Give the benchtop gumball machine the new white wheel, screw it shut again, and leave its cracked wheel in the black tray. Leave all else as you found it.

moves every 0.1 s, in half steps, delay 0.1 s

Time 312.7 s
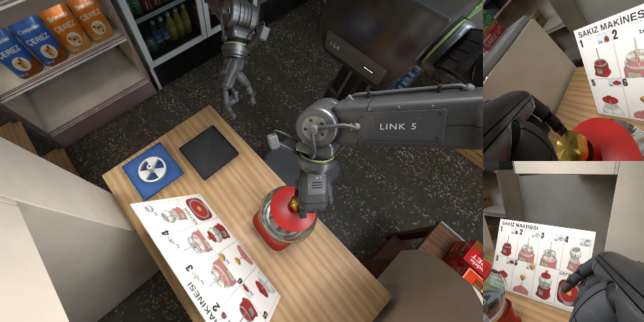C566 R498620339542576451425500434033t513508605i513571606m505537563r491534556l482533550e478603448 L529626280500600501481499598017t512481604i513440605m505463552r492465548l482465543e591545289

hold
hold
hold
L500498502498512500500t503483496i501517495e499488510
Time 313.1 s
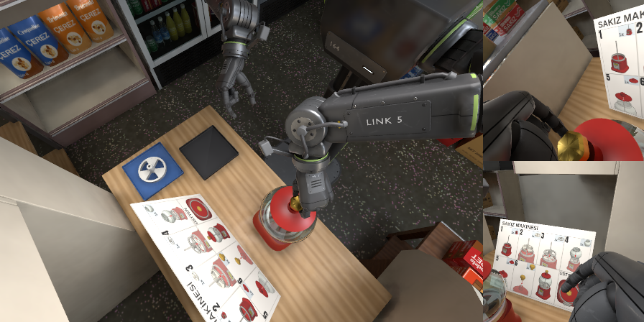C566 R498619339542576451425500434033t513508605i513571606m505537563r491534556l482533550e478603448 L529626280500600500476500597018t513482604i513441605m505463552r491464547l482465543e589545291

L500500502498530500500t501492499i500508499
L500500500500568500500t500501500i501500500e542488490
L502500500502602500500i502499500e584518452
L502502502502628500500t500502500i502499500e620564416
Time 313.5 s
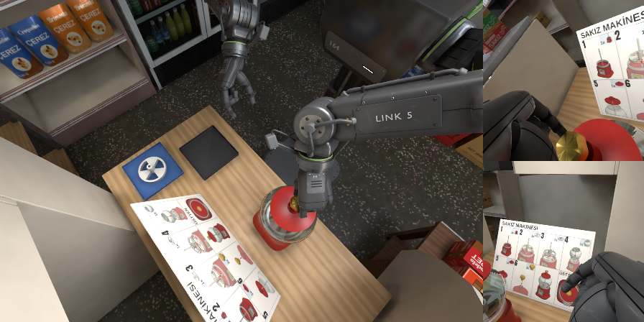C566 R498619339542576451425500434033t513508605i513571606m505537563r491534556l482533550e478603448 L529626280500600500509500600020t513483605i513439606m505463552r491464547l482465543e595543289

L502502502500636502500t499502500i500499500e639610399
L504500500500638502500t499504500i500497500e639636409
L506498496500638504500t500506500i500494500m500501504r500501503l501502502e625630435
L506496496500638504500i500495500m500501505l501502503
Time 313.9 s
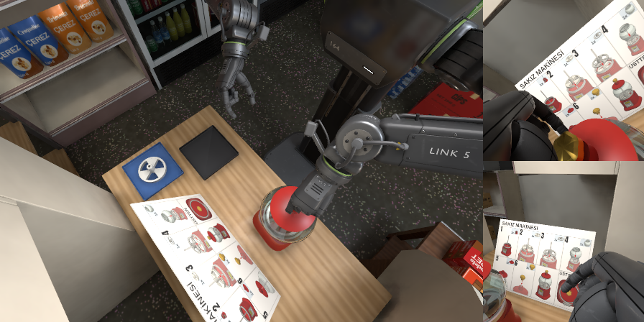C566 R498619339542576451425500434033t513508605i513571606m505537563r491534556l482533550e478603448 L529627280502600501579498561025t513487605i513435606m505463553r491464547l482465543e617562274

L504496498500636504500t500503500i499497500m500500505r500502506l500501504
L500496500500634504500m500500505l500501503
L498498500500632504500m500500505r500500503
L498498498502634504500r500499503l500500501
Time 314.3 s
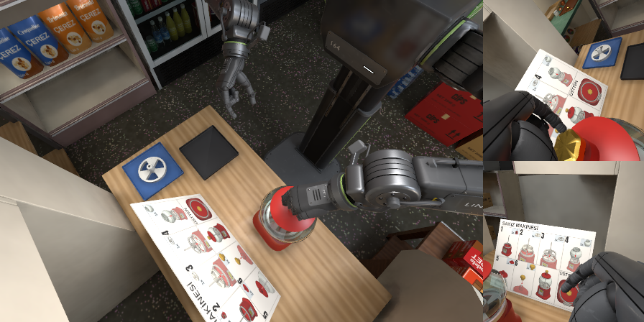C566 R498619339542576451425500434033t513508605i513571606m505537563r491534556l482533550e478603448 L529627280502600499599497486029t513490605i513432606m505464560r491466553l482467547e625572271

L498498500504634504500r500500502l500500501
L498496504506604504500t500499500m500500501l501500501
Ll501500501
L502496506504522502500r500500501l501500501
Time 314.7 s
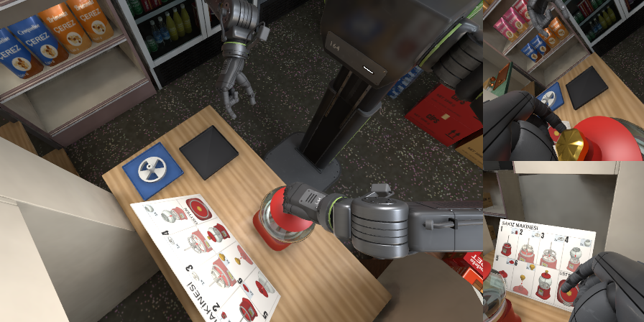C566 R498620339542576451425500434033t513508605i513571606m505537563r491534556l482533550e478603448 L529626279501600499573499432029t513489605i512432606m505464562r491466555l482467548e618578270

Ll500500501
Ll500500501
L502500502500500500500l500500501
Lt500496500i500504500
